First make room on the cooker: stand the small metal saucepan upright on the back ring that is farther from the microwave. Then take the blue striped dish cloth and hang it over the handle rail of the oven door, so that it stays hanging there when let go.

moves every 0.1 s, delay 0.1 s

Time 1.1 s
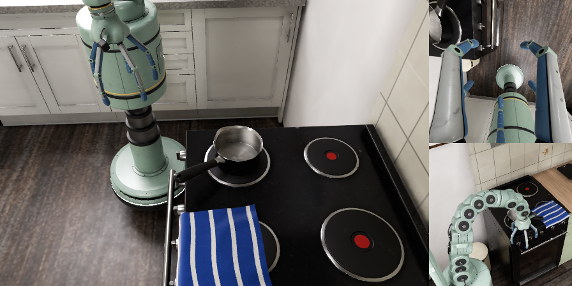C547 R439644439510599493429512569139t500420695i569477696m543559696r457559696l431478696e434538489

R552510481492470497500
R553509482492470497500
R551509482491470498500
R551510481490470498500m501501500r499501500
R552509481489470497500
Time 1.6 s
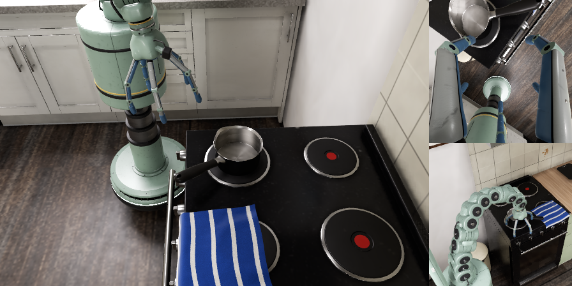C547 R467650430518598489404520519173t500407691i589471691m554575691r446575691l411471691e443544483

R552510481490470497500
R552510482489471499500
R552510481487471499500
R550510482487472499500
R548509482488473499500
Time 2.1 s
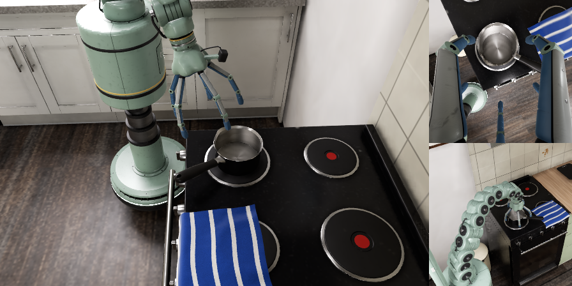C547 R495655420527595484409519463174t500407691i589471691m555576691r445576691l411471691e454553475

R542508484489477499500
R533506487491482498500
R521504492494488498500
hold
hold
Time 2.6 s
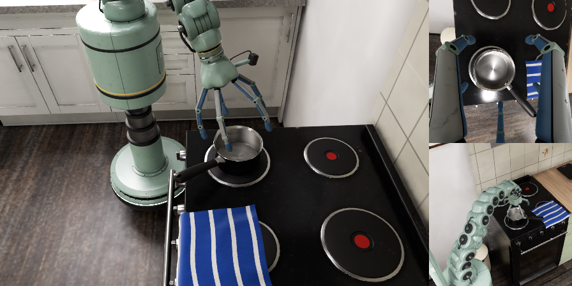C547 R513658414533592480427512433174t500407691i589471691m555576691r445576691l411471691e462562470

hold
hold
R500512500
R500524501
R501534501
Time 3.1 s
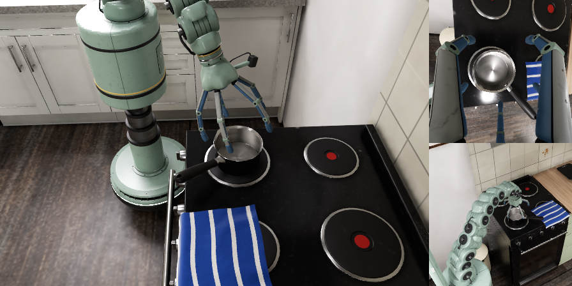C547 R513661414534592480427512433174t500407691i589471691m555576691r445576691l411471691e462563469

R501537501e505525496
R500537502
R500534501
R501527501
R500519501
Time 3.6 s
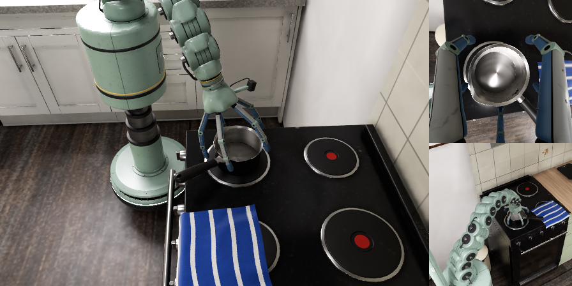C547 R514680415534592481427513433174t500407691i589471691m555576691r445576691l411471691e465574466

R500508500
hold
R500500499
hold
hold
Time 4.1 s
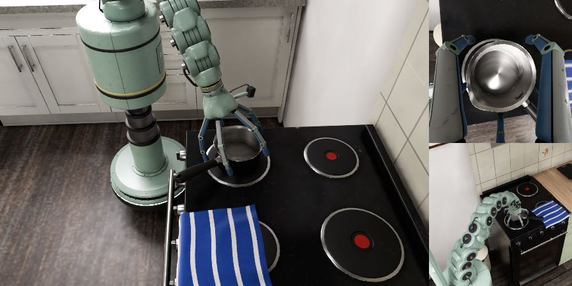C547 R514683415534592480427512433174t500407691i589471691m555576691r445576691l411471691e465578465

Rt500506500i494502500m496495500r504495500l506502500
Rt500512500i488504500m493491500r507490500l512504500
Rt500512500i488504500m493490500r507490500l512504500
Rt500508500i488504500m493490500r508488501l513504501
Rt500504500i488504500m493490500r508489500l512504500
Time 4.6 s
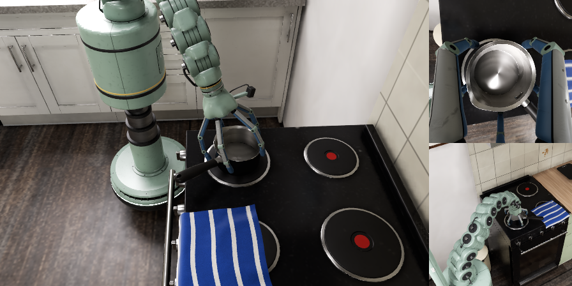C547 R514683415534592480427512433150t500419691i577475691m548566691r452566691l423475691e465578465

Rt500504500i499500500m493490500r507490500l512504500
Rt500505500m493490500r507490500l502501500
Rt500508500m497496500r500500501l499500501
Rt500509500m500500501
Rt500509500m501501500
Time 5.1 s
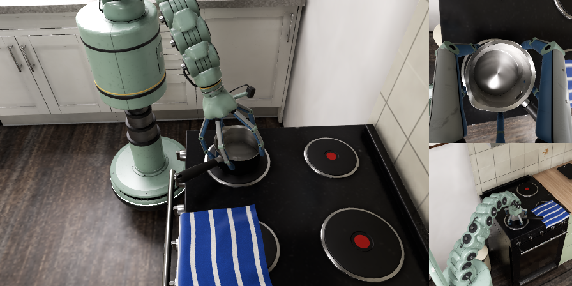C547 R514683415534592480427512433130t500428691i576475691m540555691r457559691l428477691e465578465

Rt500503501i487504502m492489500r508489500l512504501
Rt500508501i476508502m483477498r517477499l523508500
Rt500517500i467511500m476468496r523469497l532511498
Ri469511500m478470497r522471498l531510499
Rr522472498
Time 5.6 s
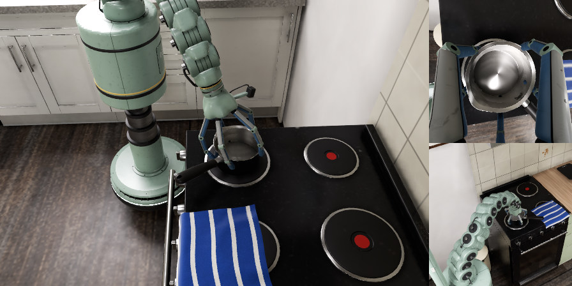C547 R514683415533592480427512433126t500431691i572476691m540555691r458558691l431478692e465578465

Ri470511500m480473497r522472498l530511499
Ri470511500m480473497r522472498l530511499
Ri471511500m479473497r522472498l530511499
Ri471511500m479472497r522472498l530511499
R501499500i471511500m479473497r522472498l530511499
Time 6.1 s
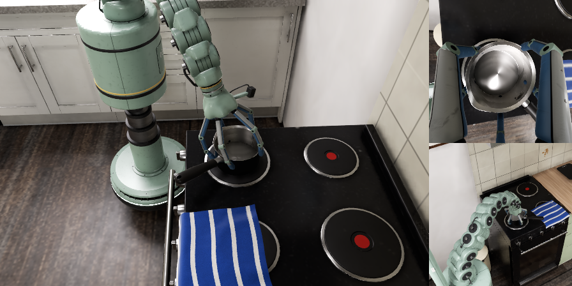C547 R514683415533592480427512433126t500431691i572477691m540555691r458558691l431478692e465578465

R503491500i471512500m479473497r523472498l530512499
R506482500i471512500m479473497r523472498l530512499
R513473500i474511500m477471497r522474498l530512499
R521471502499501499500t500518500i483508501m478472497r520477499l529512499
R534478504498502498500i483509501m478474497r519477499l529512499
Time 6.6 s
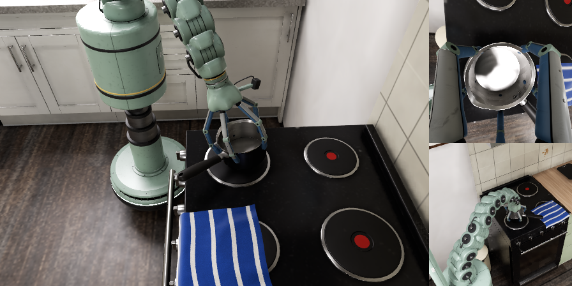C547 R518675415534592480427512433123t500431691i565479692m539553691r460555692l432478692e466574467

R546487505497502496500t500517500i483509501m479475497r519477498l529513499
R553494505496502495500i483509500m479475497r519477498l529513499
R554498506496503495500i483509500m479475497r519477498l529513499
R556498505496503495500i483509500m478475497r519477498l529513499
R556501506496503495500i483509500m478475497r519477498l529513499e526526505
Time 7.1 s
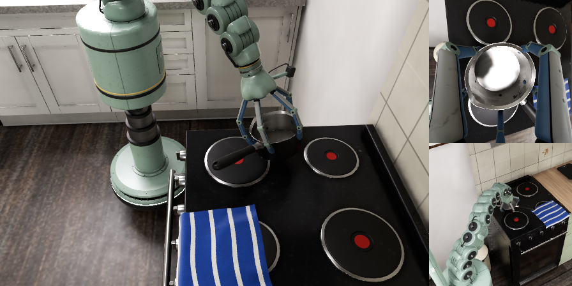C547 R543670418538589474424514436123t500431691i566479692m539554691r460555692l432478692e477577471

R556499505496502494500i483509500m478475497r519477498l529513499
R555501507496502494500i483509500m478475497r519477498l528513499
R552505505496503494500i483509500m478476497r519477498l528514498
R547510505496502495500i483509500m478476497r519477498l528514499
R535517504497501497500i483509500m477476497r519477498l528514499
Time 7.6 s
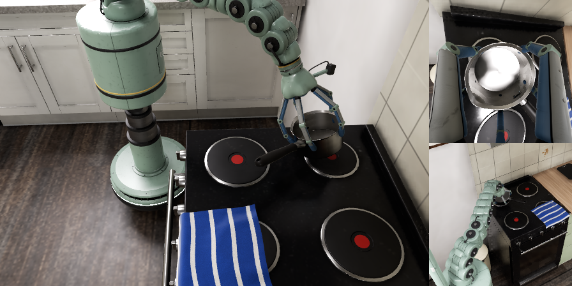C547 R571671420544584468422517440123t500431691i566479692m539554691r460555692l432478692e492593474

R526520502i483509500m477476497r519477498l528514499
R516518501i483509500m477476497r519476498l528514499
R509514500i484509500m477476497r519476498l528514499
R504508500i483509500m477476497r519476498l528514499
Ri483509500m477476497r519476498l528514499
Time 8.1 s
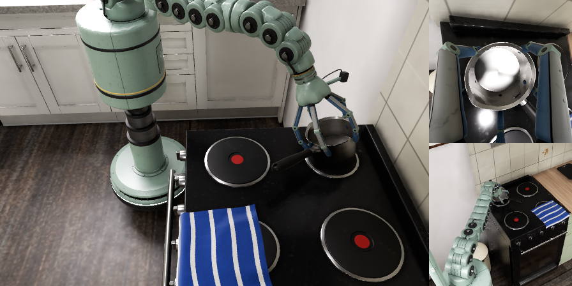C547 R581678421546582466422518439123t500431691i566479692m539554691r460555692l432478692e503612478

Ri483509500m477476497r519476498l528514499
R502508499i483509500m477476497r519476498l528514499
Ri483509500m477476497r519476498l528514499
Ri483509500m477476497r519476498l528514499
R502507499i483509500m477476497r519476498l528514499
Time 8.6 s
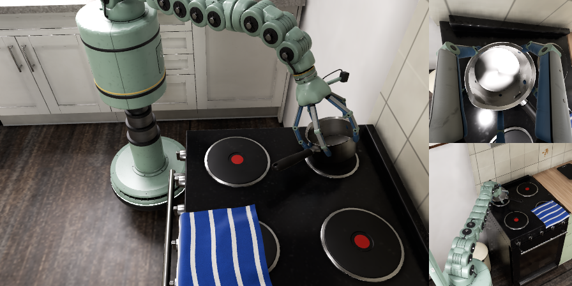C547 R581678421545582466422517439123t500431691i566478692m539554691r460555692l432478692e503612479

Ri483509500m476476497r519476498l528514499
Ri484509500m477477497r519476498l528515499
R500499500500500500500i484509500m477477497r519475498l528515499
Ri484509500m476477497r519475498l528515499
Ri484509501m476476497r519475498l528515499
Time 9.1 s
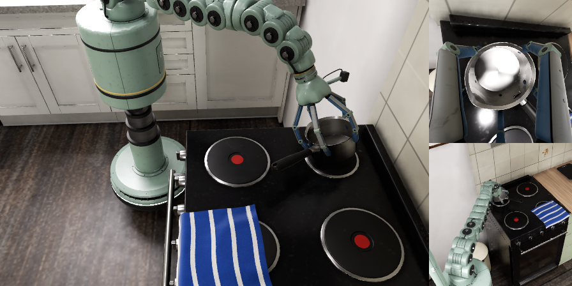C547 R581678421544583466422517440123t500431691i566479691m539554691r460555692l432478692e503611479

Ri485509501m476477497r519475498l528515499
Ri485509501m476477497r519475498l528515499
R500499500500500500500i484509500m476477497r519475498l528515499
Ri485509500m476477497r519475498l528515499
Ri485509500m476477497r519475498l528515499
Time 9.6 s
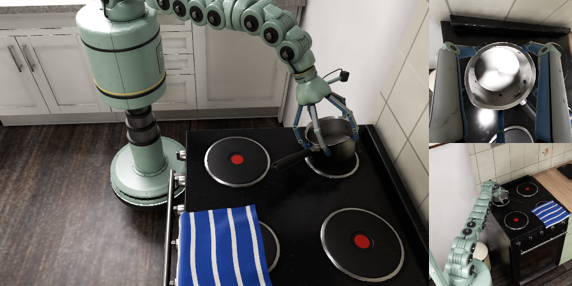C547 R581678421545583466422517440123t500431691i566479692m539554691r460555692l432478692e503611479

Ri485509501m476477497r519475498l528515499
R500499500500500500500t500517500i485509501m476477497r519474498l528515499
Ri485509500m476477497l528516499
Ri485509500m476477497l528516499
Ri485509500m476477497l528516499
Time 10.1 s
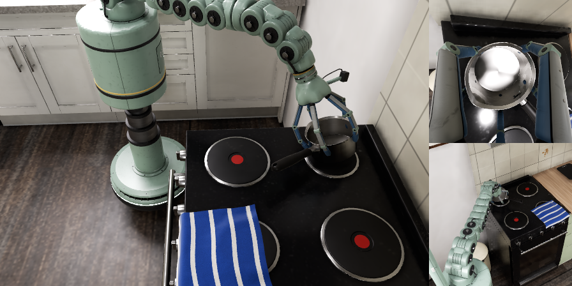C547 R581678422545583467422518440123t500431691i566479692m539554691r460555692l432478692e503611478

R500500500t500515500i487508500m479479497r518477498l526514499
Rt500507500i494504500m490491500r508489500l511506500
Rt500499500i500500501m500501500r500501500l499500500
Ri501500500
Rt500498500i501500500m501501500r499501500l499500500
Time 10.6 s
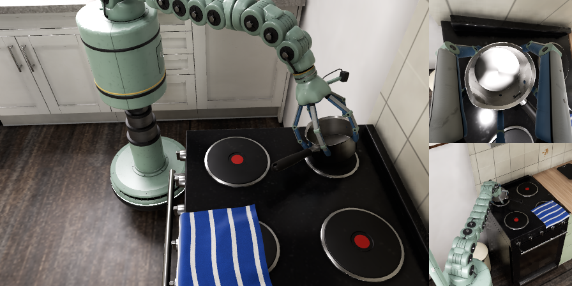C547 R581678422545583467422518440126t500429691i568478692m540555691r459556692l431478692e503610478

Rt500498500i501500500m501501500r499501500l498499500
Rt500496500i503499500m502503500r498503500l497499500
Rt500491500i509497500m507510500r494508500l490497500
Rt500487500i515495500m511515500r491512500l486495500
Rt500484500i520494499m511515500r490514500l483494500
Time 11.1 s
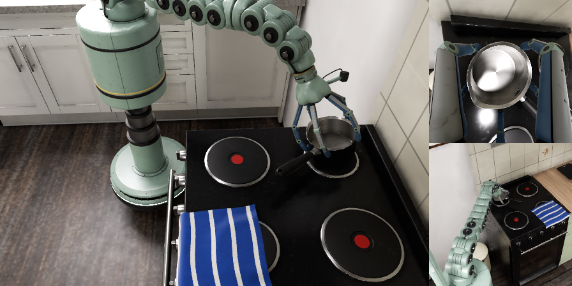C547 R581678422545583467422517439143t500422691i576475692m545563692r455562692l423475692e503610478

Rt500488501i512496500m507510500r492511500
Rt500493500i504499500l496499500
Rl502501500
Ri498501500
hold
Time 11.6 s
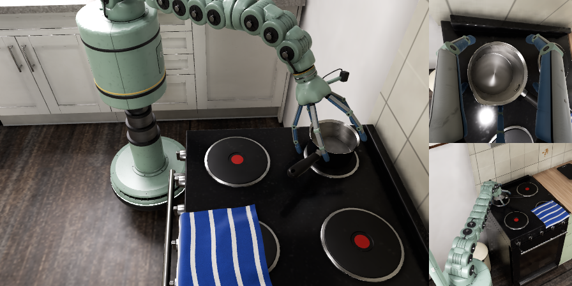C547 R581678422545583466422517440175t500406691i590471692m555576692r445576692l411471692e503610478

hold
hold
hold
hold
R500498500499500499500e496498497
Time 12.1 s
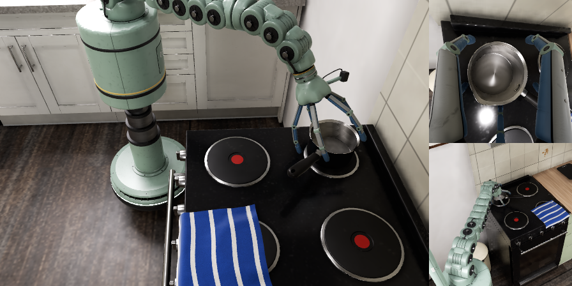C547 R581678422545583466422517440175t500406691i589471692m555576692r445576692l412471692e503610478

R500493500e493492496
R499490500499500499500e495484498
R500487500e498480501
R498477503e498471503
R495458505
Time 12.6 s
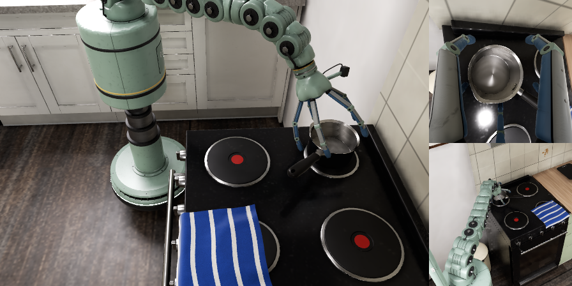C547 R581673421546582465422518440175t500406691i589471691m555576692r445576692l412471692e501604478

R493450505
R495457504
R498474502
R499490502
hold
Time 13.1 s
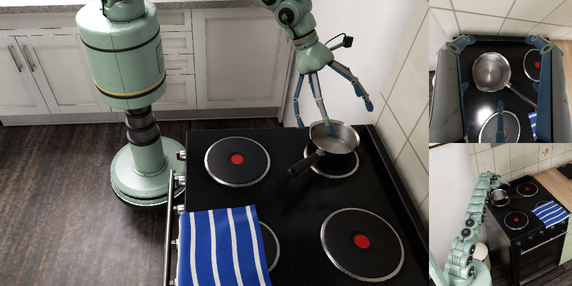C547 R578654423546582465422518439175t500406691i589471691m555576692r445576692l412471692e499585480

hold
hold
R499507503t500505500i495502500m497496500r502497500l504501500
R498515506t500511500i490503500m494492500r506492500l509503500
R496520509t500511500i489504500m493491500r506491500l511503500
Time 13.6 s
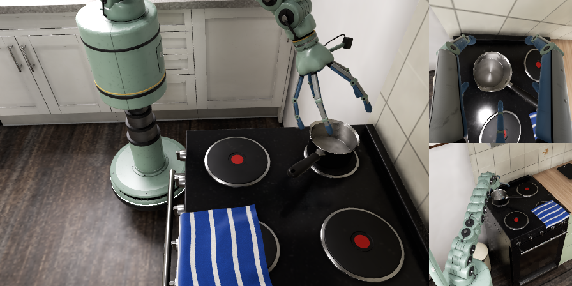C547 R578656424546582465422518439169t500409691i586472692m553573692r446574692l414472692e499585480

R496520509t500508500i489504500m494491500r506492500l510503500
R496521508t500505500i489504500m494491500r506492500l510503500
R498521506t500504500i489504500m493491500r506492500l510503500
R499523503t500506500i490503500m494491500r506492500l510503500
R501519499t500507500i495501500m498497500r505493500l504501500
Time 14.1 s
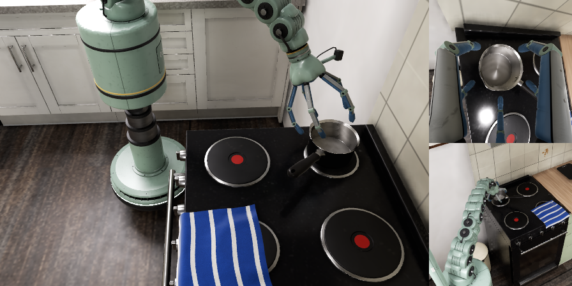C547 R576667428546582465422518439136t500422691i567478692m542558692r457560692l431478692e499585483

R504515494t500509500i497501500m498497500r502497500l504501500
R507510491t500505500i499500500m500500499r500501500l500500499
R508505489i490503500m494491500r505494500l510503500
R508502489t500499500i499500500m499499500r501499500l501500500
R508501490t500501500i499500500m499498500l502501500
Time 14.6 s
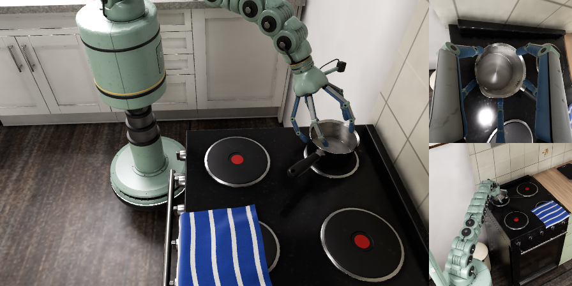C547 R579673424545582465422517440120t500431691i559481692m537551691r461553692l438480691e501595480

R507501492t500503500i505498500m502503500r500501500l498499500
R505500494500500499500e504522499
R503500495r501499499e508515502
Rl501500500e507507504
R501500499499500500500
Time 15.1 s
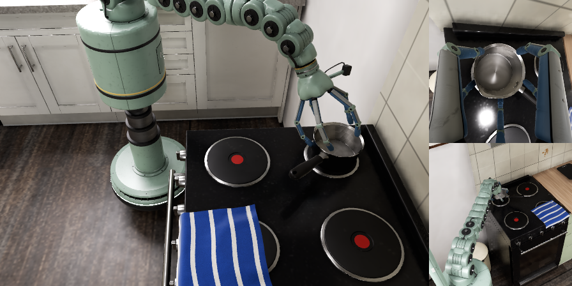C547 R581673421546582466422518440120t500434691i563480692m538553692r461554691l436479691e503607479

R498493500e503485509
R494488503e502470513
R491484509
R488471510
R487462512
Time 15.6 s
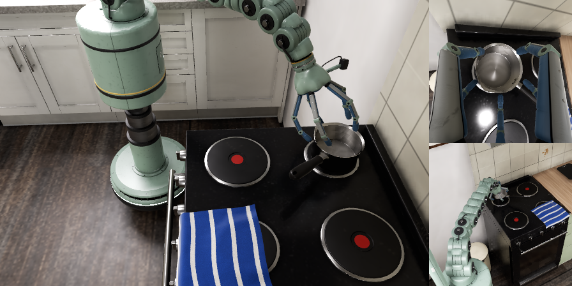C547 R579667422547581465423518439120t500434691i563480692m538553692r461554691l437479691e504597483

R488460511
R490466506
R494481503
R498493500
hold
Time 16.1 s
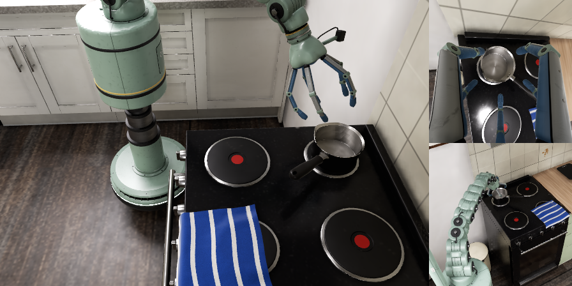C547 R574651427546582465423518439120t500434691i563480692m538553692r461554691l437479691e498577487

hold
R498500499r501499501
R489500492501502500500t500506500i494502500m496495500r504494501l506502500
R477501483501504501500t500512500i489504500m493491500r507490500l511504500
R466502475501506501500i489504500m493490500r507491500l512504500
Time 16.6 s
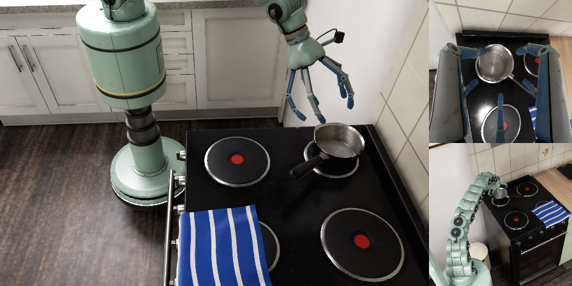C547 R571652424545582465421518441113t500437691i560480692m537550692r463550692l440480691e498577487

R461503471501507501500t500507500i489504500m493490500r507491500l512504500
R459502469501508501500t500503500i489504500m493490500r507490500l511504500
R457501468501508501500t500505500i489504500m493490500r507490500l511504500
R457501468501508501500t500510500i490503500m497496500r503496500l505502500
R457501468501508501500t500512500i495502500m497496500r503496500l505502500
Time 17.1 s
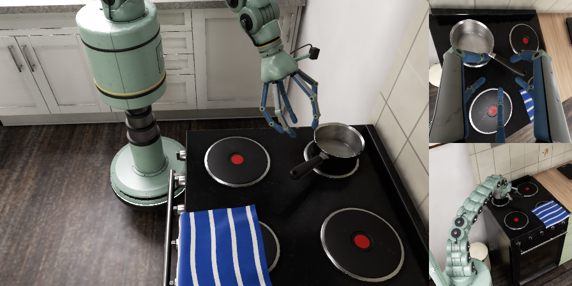C547 R549653408539583461414518452079t500449691i542486692m525535692r475535692l458486691e487574479

R458502468501508502500t500503499i494502499m496495499r504495499l506502499
R457504468501508502500t500516496i475508493m483477493r517477493l527509493e482504482
R458508468501508501500t500503500i499500500m500499500r500499500l501500500
R458511469500508500500t500514498i488504497m493490497r507490497l513504497
R459514470500508501500t500495502i514495503m509512503r491512503l486496503
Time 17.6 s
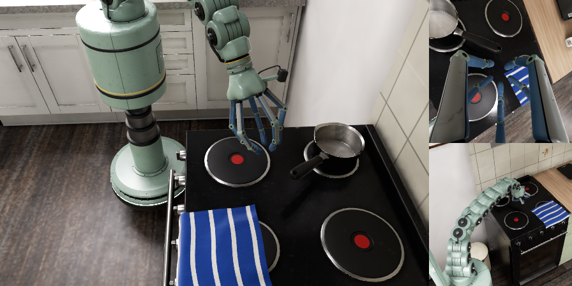C547 R527655391532585458408517465049t500464690i527491689m517523689r483523689l472491689e477576469

R458517470500508501500r495507502l492497502
R459516470500508501500
R459512469499508500500i504499501
R458511468499508500500
R458513469499509500500e484520481
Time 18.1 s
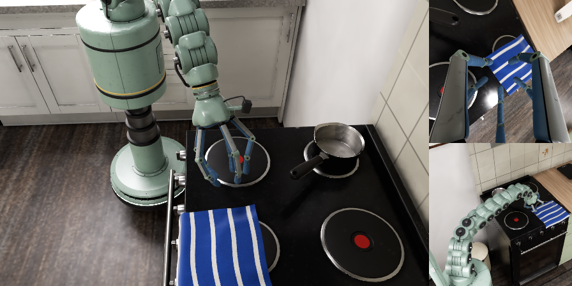C547 R504663374525585454404517479065t500461691i537488691m523531691r477531692l463488692e469585460

R464519469499508500500
R470529471499507500500
R483535475
R494538483e491538485
R501532489e493524489
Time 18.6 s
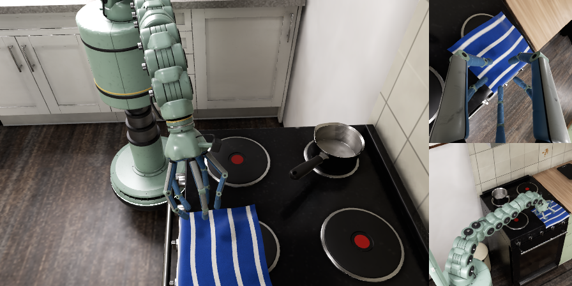C547 R489677360519585452402516490065t500461691i537488691m523531691r477531692l463488692e461604449

R502522493
R502509497
Re499497499
hold
R500499500
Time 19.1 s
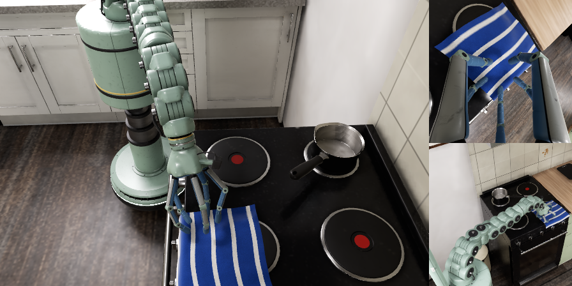C547 R490685358519585451402516489065t500461691i537488691m523531691r477531692l463488692e459612446

hold
R500500499
R500503500
R500505500
R500505500
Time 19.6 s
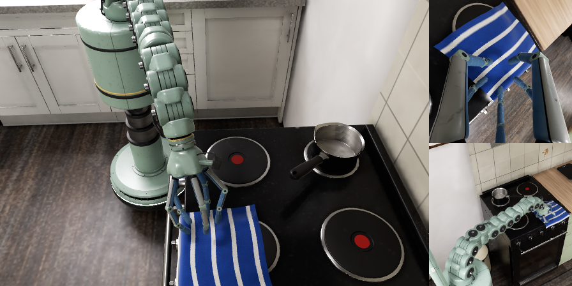C547 R490686357520585451402517489065t500461691i537488691m523531691r477531692l463488692e459612446

R500505500e499503498
R500505500
R500505500e498497498
R500505501e498498498
R500507500
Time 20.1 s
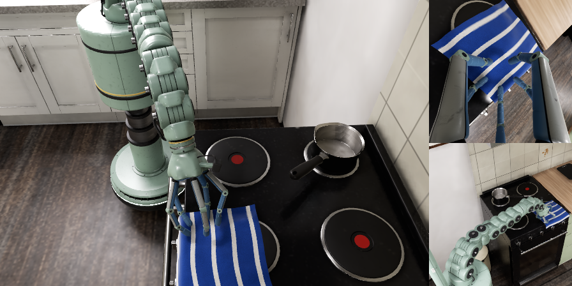C547 R490688357520585450402517489065t500461691i537488691m523531691r477531692l463488691e459612445

R500500500
Rr498503501l497499501
hold
hold
hold
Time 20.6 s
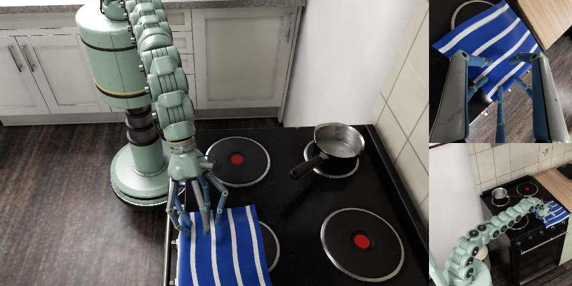C547 R490688357520585451402517489065t500461691i537488691m523531691r478531691l464488691e459612445

hold
Rr500501500l499500500
R499502501t500504500i495501500m498497500r503496500l504501500
R499502503l505502500
R499503504t500504500r503496500
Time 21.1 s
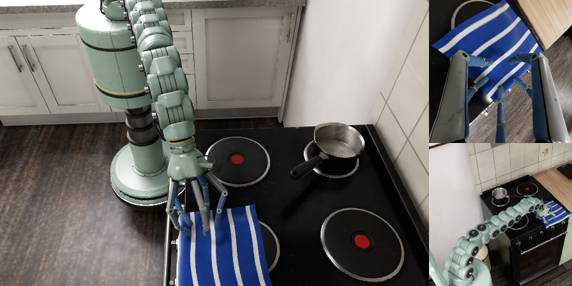C547 R490688358520585451402517489060t500463691i535489691m522530691r479528691l466489691e459611445

R499503503t500504500i495501500m498497500r503496500l504501500
R499503504t500504500m498497500r503496500l505501500
R499502503t500504500i496501500r502497500l503501500
R500502502t500504500i496501500m498497501r502497501l503501501
R499503503t500504500i496501500l503501500
